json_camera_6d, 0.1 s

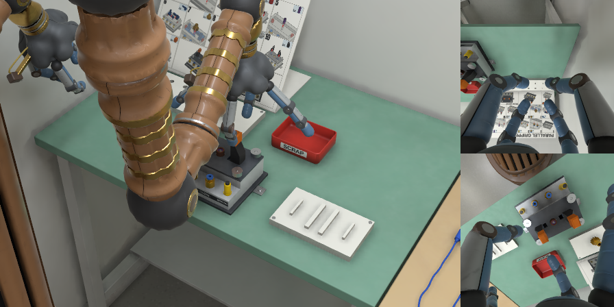R 21 -64 1478, 0 75 66, 32 -62 71, 75, tips 0 -51 179, 146 0 157, 0 43 179, -146 0 157. L -336 -182 1542, 26 41 87, -94 33 12, 50, tips 0 35 179, 35 0 179, 0 -35 179, -34 0 179. Base. Camera 1102, 0 -75 -66
{"right": {"position": [0.021, -0.064, 1.478], "rotation": [-0.947, -0.214, 0.238, 0.320, -0.624, 0.713], "gripper": 0.075, "thumb": [0.000, -0.051, 0.179], "index": [0.146, 0.000, 0.157], "middle": [0.000, 0.043, 0.179], "ring": [-0.146, 0.000, 0.157]}, "left": {"position": [-0.336, -0.182, 1.542], "rotation": [0.236, 0.851, -0.470, -0.937, 0.328, 0.122], "gripper": 0.050, "thumb": [0.000, 0.035, 0.179], "index": [0.035, 0.000, 0.179], "middle": [0.000, -0.035, 0.179], "ring": [-0.034, 0.000, 0.179]}, "base": [0.000, 0.000, 0.000]}

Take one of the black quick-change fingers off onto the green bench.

{"right": {"position": [0.018, -0.067, 1.481], "rotation": [-0.898, -0.293, 0.329, 0.441, -0.590, 0.677], "gripper": 0.067, "thumb": [0.000, -0.049, 0.178], "index": [0.146, 0.000, 0.157], "middle": [0.000, 0.040, 0.178], "ring": [-0.146, 0.000, 0.157]}, "left": {"position": [-0.336, -0.182, 1.542], "rotation": [0.236, 0.851, -0.469, -0.937, 0.327, 0.122], "gripper": 0.049, "thumb": [0.000, 0.034, 0.178], "index": [0.035, 0.000, 0.178], "middle": [0.000, -0.034, 0.178], "ring": [-0.034, 0.000, 0.178]}, "base": [0.000, 0.000, 0.000]}
